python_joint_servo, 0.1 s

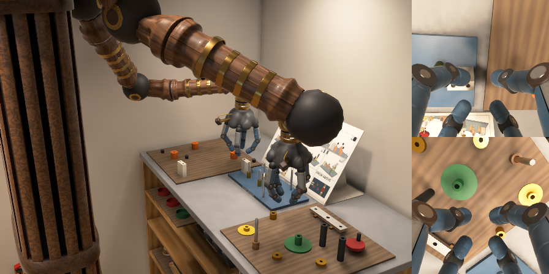R joints 59 69 -114 115 60 -79 -27, 540 -236 161, 0 0 -100, 0 100 0, 40, tips 0 -30 179, 30 0 179, 0 30 179, -30 0 179. L joints 50 38 -81 92 34 -99 -8, 660 241 114, 2 8 -100, -74 67 4, 45, tips 0 32 179, 32 1 179, 0 -32 179, -32 -1 179. Torso joints 604. Base. Camera -222 -1219 826, 42 83 -36, 89 -45 -1
right.servo_j([1.036, 1.208, -1.992, 2.008, 1.054, -1.372, -0.468])
right.gripper.move(0.040)
right.move_thumb(0.000, -0.030, 0.179)
right.move_index(0.030, 0.000, 0.179)
right.move_middle(0.000, 0.030, 0.179)
right.move_ring(-0.030, 0.000, 0.179)
left.servo_j([0.870, 0.669, -1.406, 1.612, 0.587, -1.731, -0.145])
left.gripper.move(0.045)
left.move_thumb(0.000, 0.032, 0.179)
left.move_index(0.032, 0.001, 0.179)
left.move_middle(0.000, -0.032, 0.179)
left.move_ring(-0.032, -0.001, 0.179)
torso.move(0.604)
base.move(0.000, 0.000, 0.000)

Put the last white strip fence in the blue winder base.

right.servo_j([1.036, 1.208, -1.992, 2.007, 1.054, -1.371, -0.469])
right.gripper.move(0.039)
right.move_index(0.029, 0.000, 0.179)
right.move_middle(0.000, 0.029, 0.179)
right.move_ring(-0.029, 0.000, 0.179)
left.servo_j([0.936, 0.655, -1.391, 1.626, 0.635, -1.726, -0.207])
left.move_thumb(0.000, 0.032, 0.178)
left.move_index(0.032, 0.001, 0.178)
left.move_ring(-0.032, 0.000, 0.178)
